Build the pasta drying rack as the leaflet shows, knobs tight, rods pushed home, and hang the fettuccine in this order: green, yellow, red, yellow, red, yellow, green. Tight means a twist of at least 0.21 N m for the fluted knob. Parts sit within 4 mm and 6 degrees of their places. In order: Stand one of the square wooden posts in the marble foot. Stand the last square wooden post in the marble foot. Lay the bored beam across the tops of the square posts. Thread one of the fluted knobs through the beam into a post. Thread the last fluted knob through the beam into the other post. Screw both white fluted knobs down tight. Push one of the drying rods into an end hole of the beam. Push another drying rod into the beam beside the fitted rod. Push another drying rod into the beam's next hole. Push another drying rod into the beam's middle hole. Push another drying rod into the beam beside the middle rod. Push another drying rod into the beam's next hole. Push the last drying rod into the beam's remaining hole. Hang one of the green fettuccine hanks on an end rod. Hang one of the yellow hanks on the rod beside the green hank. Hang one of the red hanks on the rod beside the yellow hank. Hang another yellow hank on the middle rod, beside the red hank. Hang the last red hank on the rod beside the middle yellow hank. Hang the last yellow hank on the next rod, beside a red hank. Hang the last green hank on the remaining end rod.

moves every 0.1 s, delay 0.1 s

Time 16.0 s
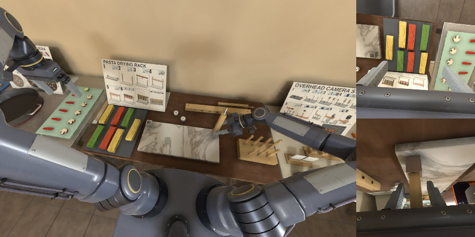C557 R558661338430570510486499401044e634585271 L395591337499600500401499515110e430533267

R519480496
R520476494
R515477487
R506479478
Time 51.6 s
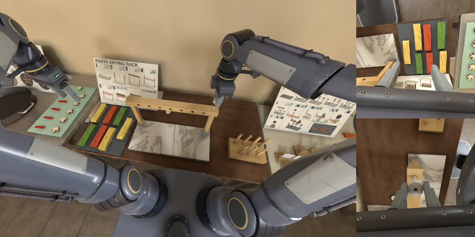C557 R545605339499600500499500400031e585536272 L396594334504600499405504531062e430532265

L464494494500490503500
L477496496500495502500
L489498497
L498499498500499501500
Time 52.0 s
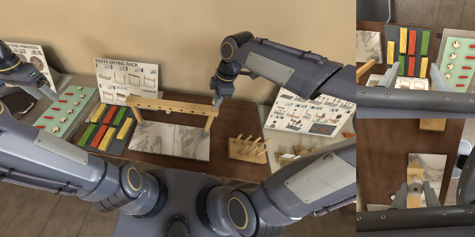C557 R545606340498600500499500400031e585536273 L380591331499600499401500516062e429534270

hold
hold
hold
hold
R502500499 L502499499
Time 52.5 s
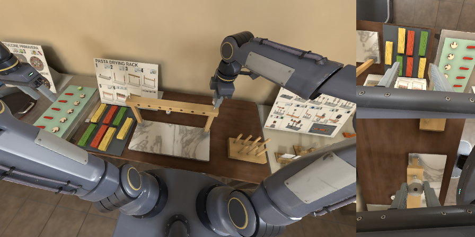C557 R545606340498600500499500400031e585536273 L379591331499600499401499515062e428534270

R503500498
hold
R501499499 L501499499
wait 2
R501505499
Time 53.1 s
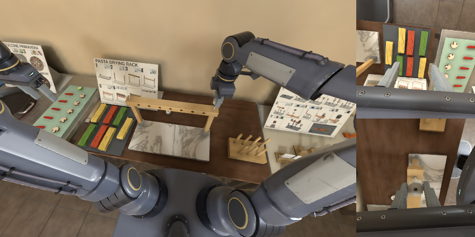C557 R545606340498600500499500400031e585536273 L379591331499600499401499515062e429534270

R502511500500500499500
R503512500
R502510500
R502508499
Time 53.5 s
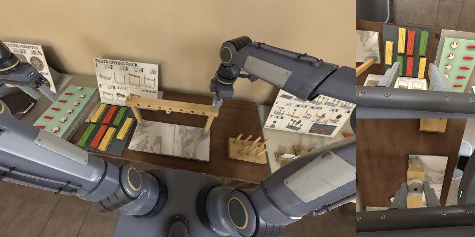C557 R546610340499600500499500400031e585537274 L380591331499600499401499515062e429534270

R501507499
R501507499
R501508498
R501509498
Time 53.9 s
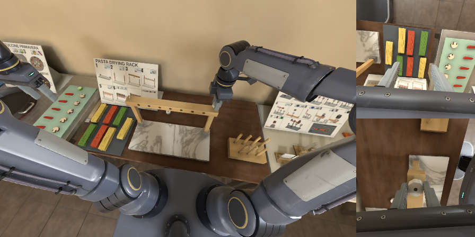C557 R546612340499600500499500400031e586537274 L380591331499600499401499515062e429534270

hold
hold
hold
R501502498
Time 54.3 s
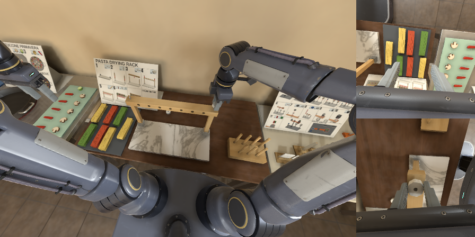C557 R546612340499600501499501400031e586537274 L380591331499600499401499515062e429534271

R501496498
R501489499
R500484499
R500484498
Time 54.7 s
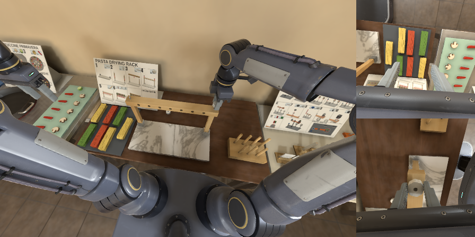C557 R546610340499600500499500400031e585537274 L380591331499600499401499515062e429534270

R501487498
R501492499
hold
hold
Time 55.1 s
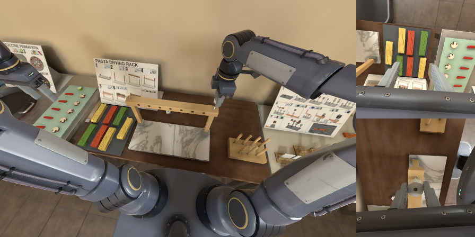C557 R546605340499600500499500400031e585536273 L379591331499600499401499515062e429534270

R501507499
R501514499
R501514499
R500512499
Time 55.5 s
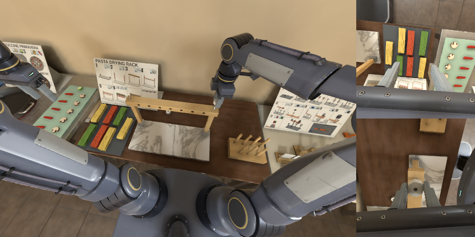C557 R546608340499600500499500400031e585537273 L380591331499600499401499515062e429534270

R500510499
R501508499
R501507499
R501507499
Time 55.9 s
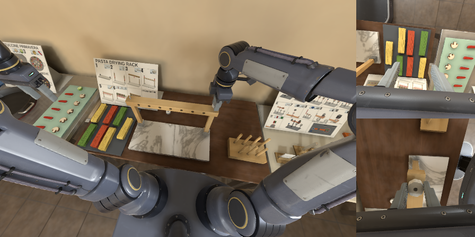C557 R546613340499600500499500400031e586537274 L380591331499600499401499515062e429534270

hold
hold
hold
hold
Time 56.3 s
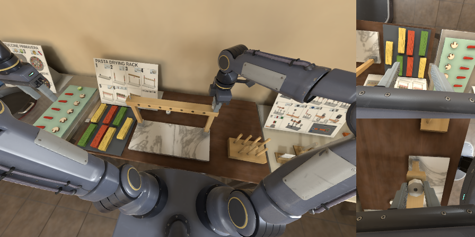C557 R546615340499600500499500400031e586537275 L379591331499600499401499515062e429534270

L508502503501499500492
L516506509501497500500
L527508517500495500500
L535508524500492500500
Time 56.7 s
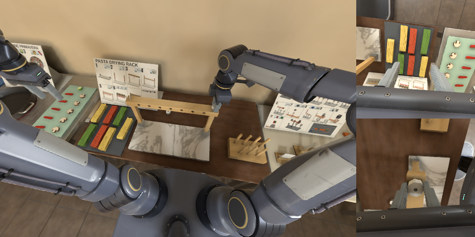C557 R546615340499600500499500400031e586537275 L384593334499600499401499512062e429534270

L540505529500490500500
L543504531500488500500
R501500499 L542502532500486500500
L542501532500485500500
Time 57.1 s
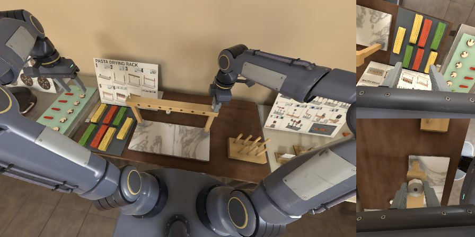C557 R546615340499600500499500400031e585537275 L401596348498600499400498495054e429534274

L541501531501484499500
L542502531501484499500
L543504530500483500500
L543508529500482500500
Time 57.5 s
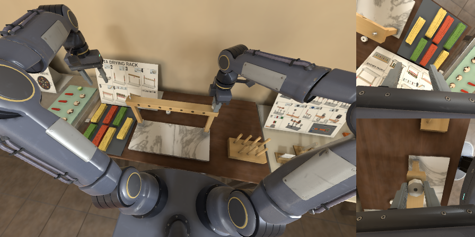C557 R546615340499600500499500400031e586537275 L419597362499600498404499472054e431536284

L544513527501481500500
L543517524501481500500
L542522519500481500500
L543526517501480499500
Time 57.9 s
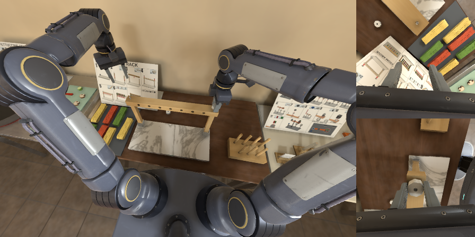C557 R546615340499600500499500400031e585537275 L438603374499600498416498446054e436539295

L541530513501480499500
L539533509500481500500
L537536506500482500500
L536538504501482500500
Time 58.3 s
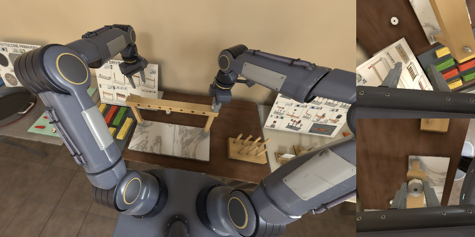C557 R546615340499600500499500400031e585537275 L455618379500600498435498424054e443542304

L534540502501482500500
L532541500501483500500
L531541500500485500500
L531541500500486499500
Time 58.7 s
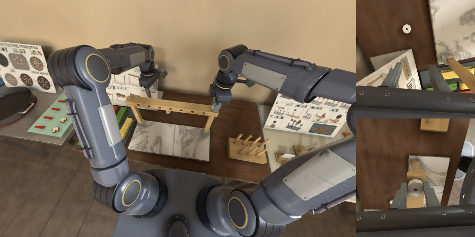C557 R546615340499600500499500400031e585537274 L470636380500600498457498410054e451545311

L529542499501486499500
L528543498501487500500
L525541499500490500500
L521539499500492500500
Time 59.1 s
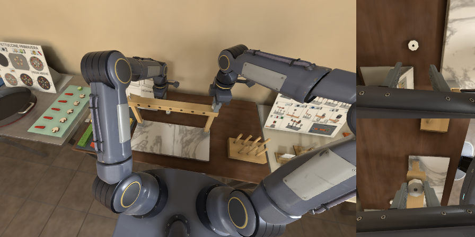C557 R546615340499600500499500400031e585537274 L483654381500600498476498403054e460552319

L513530499501494500500
L506519499501497500500
L502508499
hold
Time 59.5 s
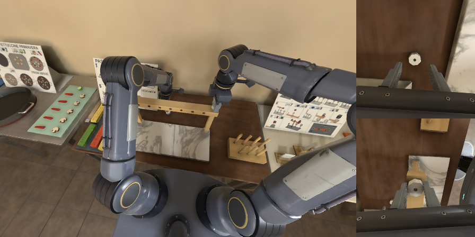C557 R546615340499600500499500400031e585537274 L488666381500600498483499401054e466558324

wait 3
L499499499
L498499499
hold
hold
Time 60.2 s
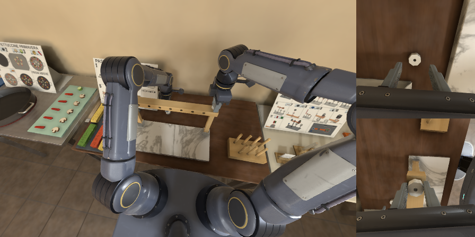C557 R546615340499600500499500400031e585537274 L487666381500600499483499401054e466558324

hold
L501508500
L501517500500499500500
L500525500
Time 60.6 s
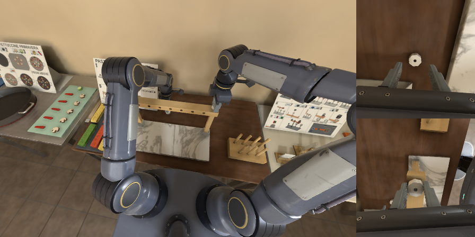C557 R546615340499600500499500400031e585537275 L488667381500600499483499401054e466559325

L499526501
L499522499
L500514499
L500506499
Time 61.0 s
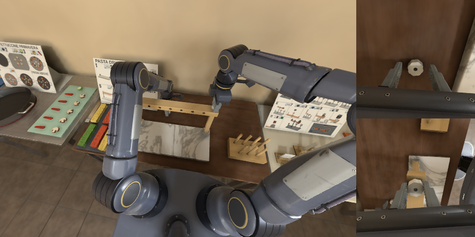C557 R546615340499600500499500400031e585537274 L487679381500600498484498401054e468565329

L500502499
hold
L500499499501500500465
hold
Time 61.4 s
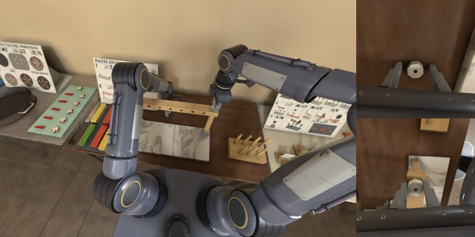C557 R546615340499600500499500400031e585537274 L488680381500600499484499401054e469566330

L500499499500500500500
hold
hold
hold
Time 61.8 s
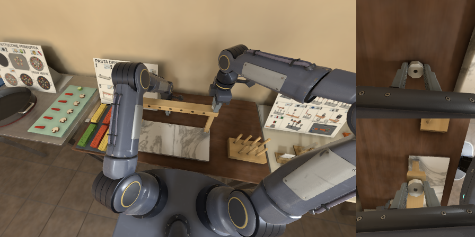C557 R546615340499600500499500400031e585537274 L488680381500600499484499401030e469566329

L500498500
L500493500
L500487499
L499480499
L499476499
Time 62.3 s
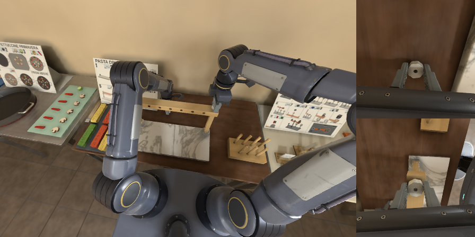C557 R546615340499600500499500400031e585537274 L488677381500600499484499401030e468564328

L500479499
L500486499
L500493499
hold
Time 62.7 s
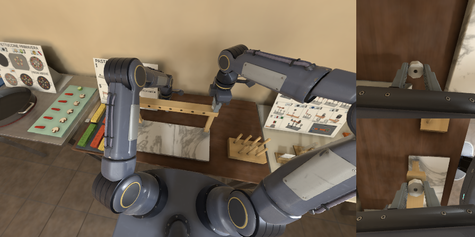C557 R546615340499600500499500400031e585537274 L487669381500600499484499401030e467560325

hold
L500490500
L499480500
L498468498
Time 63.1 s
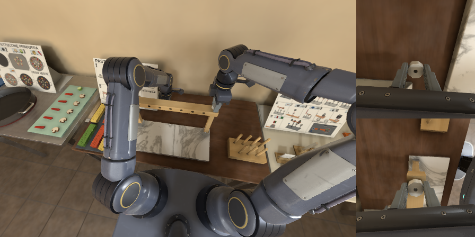C557 R546615340499600500499500400031e585537274 L487666381500600499484499401030e467559325

L496459497
L493452495
L491449493
R500499499501500499500 L488451491
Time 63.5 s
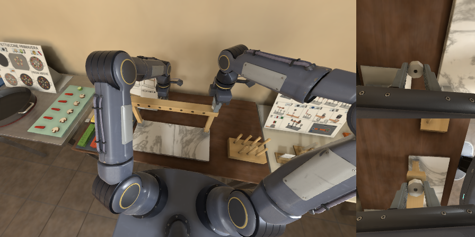C557 R546615340499600500499500400031e585537274 L485648380501600499484499401030e464551317

L484453489
L480453486500502500500
L477455484500504500500
L474460482499507500500
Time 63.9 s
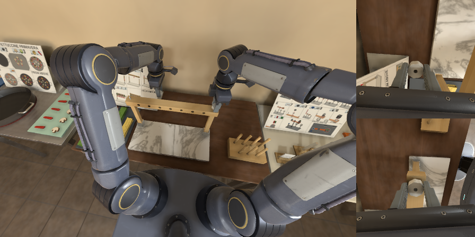C557 R546615340500600500499500400031e585537274 L478627375501600500482500402030e457542307

L471463480499510500500
L468466478500512501500
L466469477500513501500
L464470476500513500500
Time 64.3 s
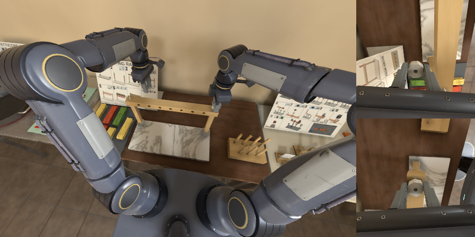C557 R546615340500600500499500400031e585537274 L465612367500600500467500406030e448536294

L464474476500513500500
L467482478500510501500
L473491482499507501500
L483500487499504500500
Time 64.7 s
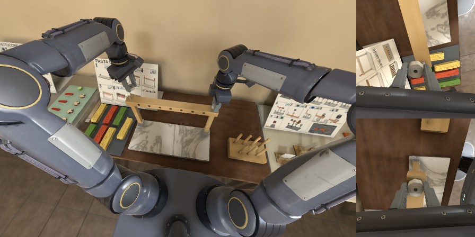C557 R546615340500600501499501400031e585537275 L450603357500600500451500413030e439533282

L491507493500502500500
L497506497
hold
hold
